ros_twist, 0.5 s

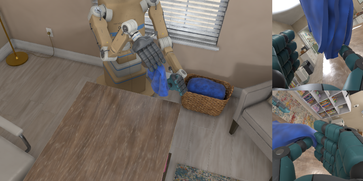R 774 -134 1153, 82 24 -53, 58 -28 77, 0, tips 0 -25 177, 43 2 183, 14 2 183, -14 2 183, -43 1 183. L 809 -33 915, 59 -73 34, -50 -66 -55, 105, tips 0 67 180, 43 -64 184, 14 -64 184, -14 -64 184, -43 -64 184. Camera 1728 -751 2145, -61 31 -73, 45 89 0

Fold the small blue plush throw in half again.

right_twist: {linear: {x: 0.000, y: 0.000, z: 0.000}, angular: {x: 0.00, y: 0.00, z: 0.00}}
right_gripper: {position: 0.000}
right_thumb: {thumb_x: 0.000, thumb_y: 0.000, thumb_z: 0.000}
right_index: {index_x: 0.000, index_y: 0.000, index_z: 0.000}
right_middle: {middle_x: 0.000, middle_y: 0.000, middle_z: 0.000}
right_ring: {ring_x: 0.000, ring_y: 0.000, ring_z: 0.000}
right_little: {little_x: 0.000, little_y: 0.000, little_z: 0.000}
left_twist: {linear: {x: -0.001, y: -0.003, z: -0.003}, angular: {x: 0.00, y: 0.00, z: 0.00}}
left_gripper: {position: 0.098}
left_thumb: {thumb_x: 0.000, thumb_y: -0.012, thumb_z: 0.000}
left_index: {index_x: 0.000, index_y: 0.008, index_z: 0.000}
left_middle: {middle_x: 0.000, middle_y: 0.008, middle_z: 0.000}
left_ring: {ring_x: 0.000, ring_y: 0.008, ring_z: 0.000}
left_little: {little_x: 0.000, little_y: 0.008, little_z: 0.000}
